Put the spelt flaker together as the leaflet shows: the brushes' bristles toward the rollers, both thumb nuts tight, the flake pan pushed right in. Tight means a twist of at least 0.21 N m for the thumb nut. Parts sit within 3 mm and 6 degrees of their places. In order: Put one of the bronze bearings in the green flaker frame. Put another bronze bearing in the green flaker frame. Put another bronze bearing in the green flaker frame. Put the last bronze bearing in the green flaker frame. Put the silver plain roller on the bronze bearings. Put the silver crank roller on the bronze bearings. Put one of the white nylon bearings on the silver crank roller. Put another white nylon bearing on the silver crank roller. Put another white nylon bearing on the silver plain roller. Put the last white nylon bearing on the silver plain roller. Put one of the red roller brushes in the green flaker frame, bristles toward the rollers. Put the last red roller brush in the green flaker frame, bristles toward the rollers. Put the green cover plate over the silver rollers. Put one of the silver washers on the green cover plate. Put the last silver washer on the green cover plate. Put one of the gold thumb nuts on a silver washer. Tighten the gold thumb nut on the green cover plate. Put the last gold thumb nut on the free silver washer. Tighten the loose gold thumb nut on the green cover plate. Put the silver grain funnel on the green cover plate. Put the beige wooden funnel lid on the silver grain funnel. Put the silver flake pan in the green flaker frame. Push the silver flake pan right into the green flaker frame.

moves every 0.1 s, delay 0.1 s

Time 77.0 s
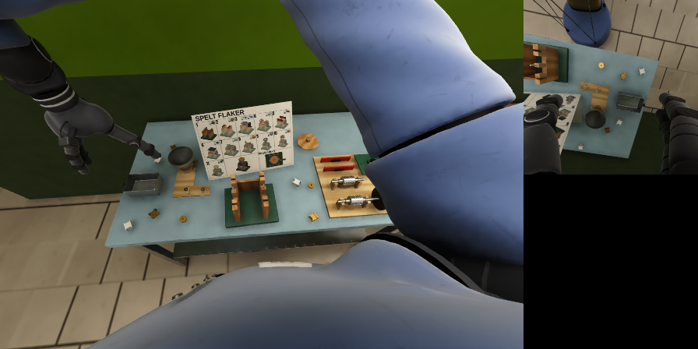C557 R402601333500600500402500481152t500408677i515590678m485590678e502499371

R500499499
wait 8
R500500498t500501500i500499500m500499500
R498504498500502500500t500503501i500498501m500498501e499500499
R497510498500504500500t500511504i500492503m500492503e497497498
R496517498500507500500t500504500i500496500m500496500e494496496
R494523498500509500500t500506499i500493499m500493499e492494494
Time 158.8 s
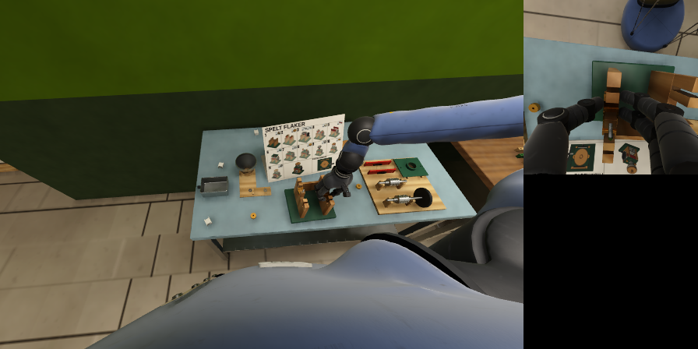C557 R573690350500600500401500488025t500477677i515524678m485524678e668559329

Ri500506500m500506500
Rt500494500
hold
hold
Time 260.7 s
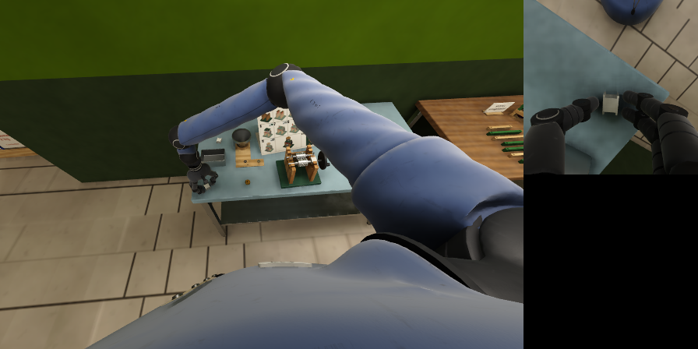C557 R427720379503600502417503445038t500469677i515529678m485529678e518580380

hold
R499499499t500506500i500495500m500494500
hold
Rt500506500i500495500m500494500
Rt500506500i500495500m500494500
Rt500506500i500495500m500494500
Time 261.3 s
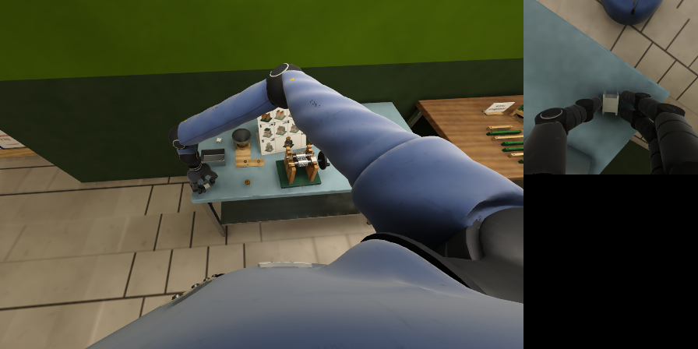C557 R427720379503600502417503445027t500474677i515525678m485524678e518580380

Rt500506500i500495500m500494500
Rt500503499i500499499m500498499
Rt500505497i500497498m500496498
Rt500508496i500495498m500494497
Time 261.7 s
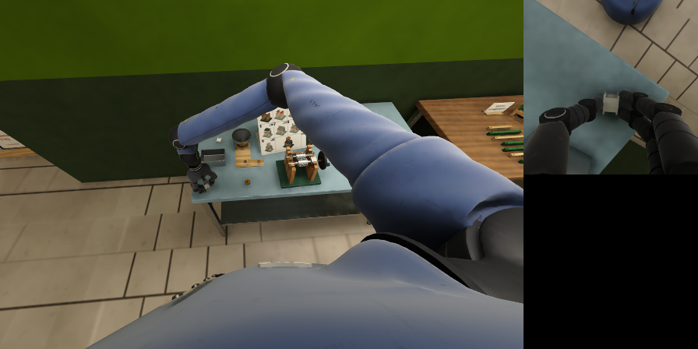C557 R427720379503600502417503445022t500477678i515522678m485522679e518580380

hold
hold
Rt500507498i500494498
hold
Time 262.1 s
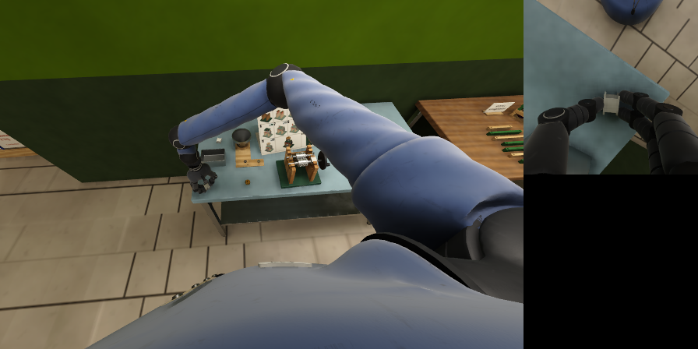C557 R427720379503600502417503445021t500478676i515522678m485521678e518580380

hold
R500495499
R500492499e499494502
R500487499
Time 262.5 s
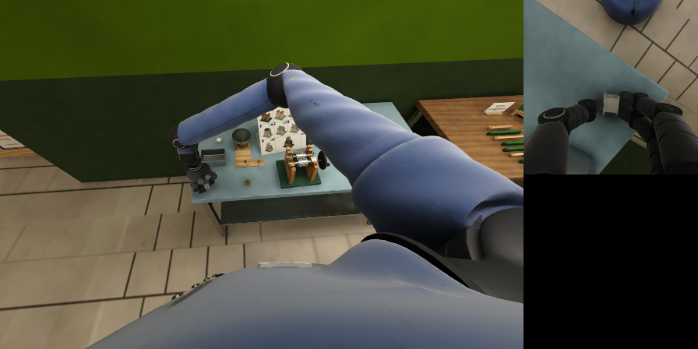C557 R427719379503600502417503445021t500478677i515522678m485521678e518579380

R500484499
R501479500
R501477498
R503474499500501500500
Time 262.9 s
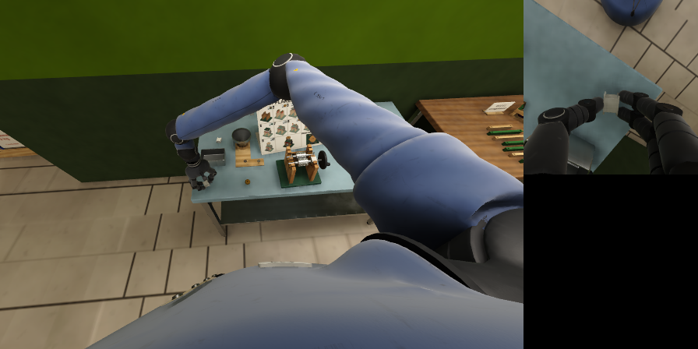C557 R427711379502600502417503445021t500478677i515522678m485521678e520574382

R507472500500502500500
R516474501500504500500e517483507
R525476502499505500500
R532477504499507500500
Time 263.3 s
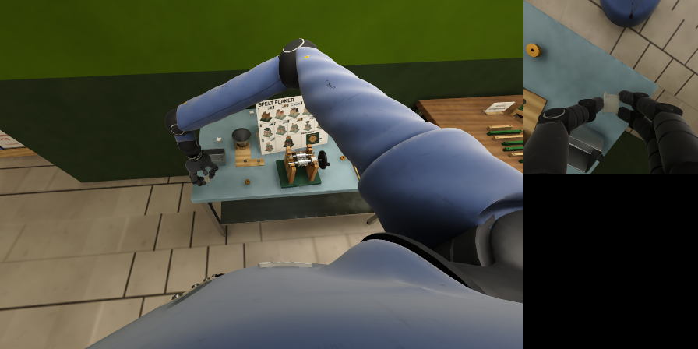C557 R432700379502600503414503449021t500478677i515522678m485521678e526567384

R537477505499508500500
R538477505499508500500
R538478504499508500500e540486505
R538479504500508500500e539484504
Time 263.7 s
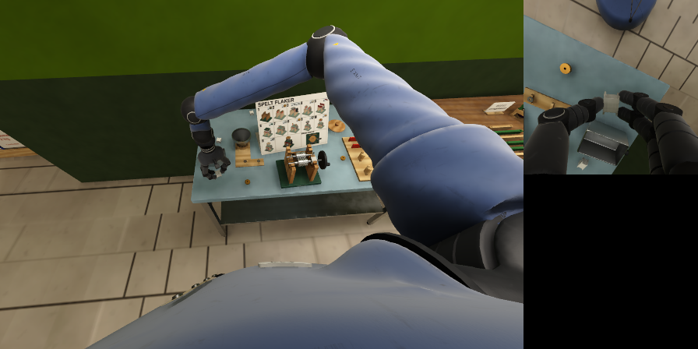C557 R448691382501600501409502459021t500478677i515522678m485521678e543561388

R538478504500509500500
R538478503499509500500
R539476504499508500500
R539478504499508500500
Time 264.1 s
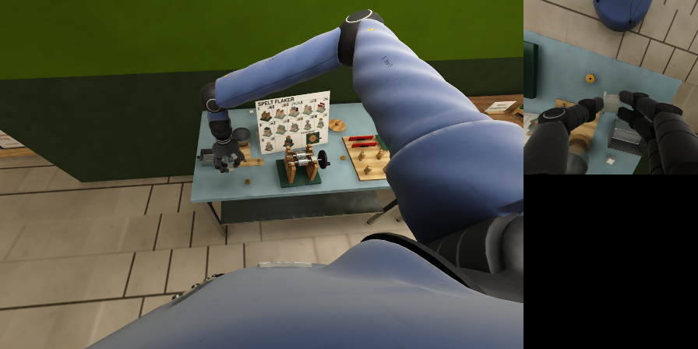C557 R465680384500600501404501471021t500478677i515522678m485521678e561554389

R539478504499509499500e542486495
R539479504499508499500e540485495
R539481505500507500500e542487493
R541487504500505500500e544493491
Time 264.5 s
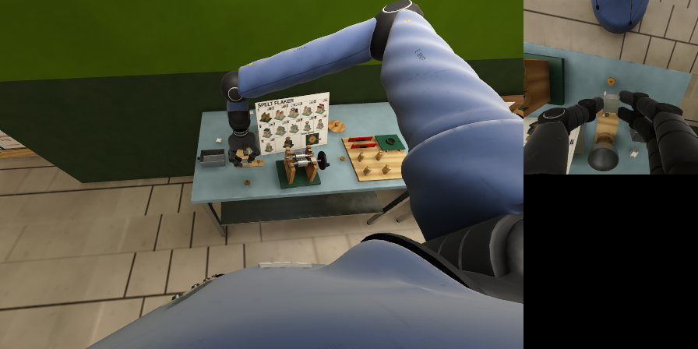C557 R482672386500600501402500483021t500478677i515522678m485521678e580547387

R541487507500503500500
R543494506
R542496505
R540496505
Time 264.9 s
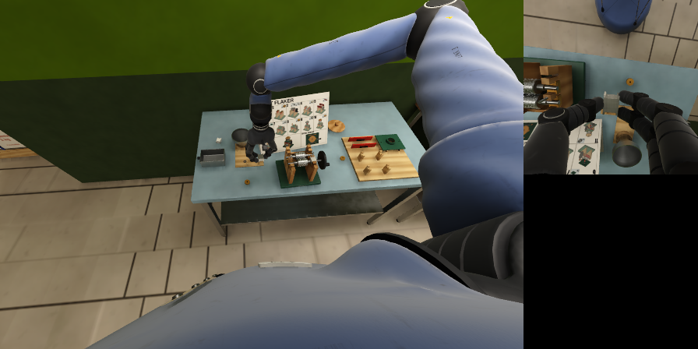C557 R501669389499600501401500487021t500478677i515522678m485521678e599546382

R539496505
R537496505e533493485
R534496504
R531496504
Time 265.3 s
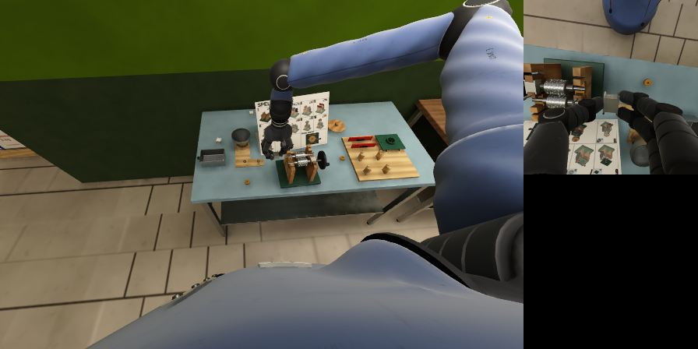C557 R517668391500600501401500486021t500478677i515522678m485521678e615543375

R530498504
R527500503
R523503502500501499500
R517507502
